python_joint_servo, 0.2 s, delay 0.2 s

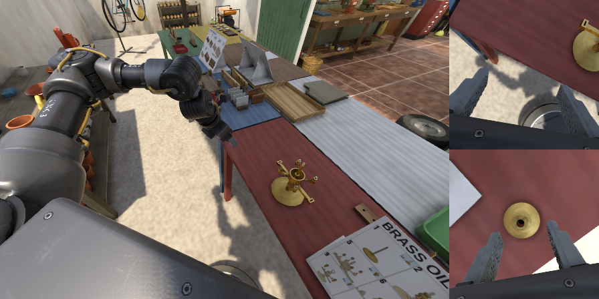R joints 103 124 -124 87 -58 6 -143, 117 -718 74, 24 7 -97, 29 -96 0, 54. L joints 95 40 -92 121 -70 -18 -43, 544 181 273, 42 -25 -87, -51 -86 0, 84. Torso joints 859. Base. Camera 124 28 712, 62 24 -75, 36 -93 0
right.servo_j([1.798, 2.156, -2.159, 1.512, -1.010, 0.103, -2.497])
right.gripper.move(0.054)
left.servo_j([1.653, 0.705, -1.600, 2.107, -1.218, -0.319, -0.753])
left.gripper.move(0.084)
torso.move(0.859)
base.move(0.000, 0.000, 0.000)

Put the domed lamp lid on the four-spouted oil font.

right.servo_j([1.872, 2.138, -2.291, 1.485, -0.938, 0.083, -2.496])
